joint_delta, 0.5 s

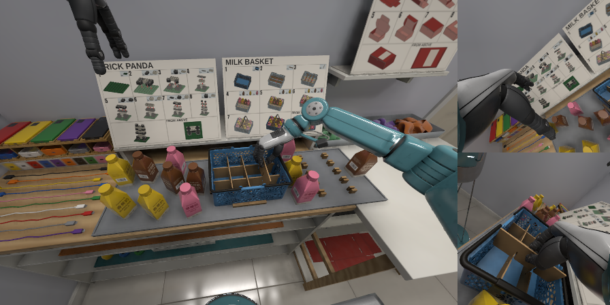R joints 75 52 -66 89 115 -69 -55, 503 -197 116, -7 16 -98, 10 98 15, 0, tips 15 40 123, 22 51 125, 6 52 125. L joints 114 24 -52 87 65 -115 50, 542 148 442, 0 0 -100, -100 0 0, 96, tips 15 12 123, 21 -106 124, 4 -106 125. Torso joints 256. Camera 170 -14 514, 71 -13 -69, -18 -98 0

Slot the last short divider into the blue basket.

R518469492459501450479501t504524489i498484492m498491495
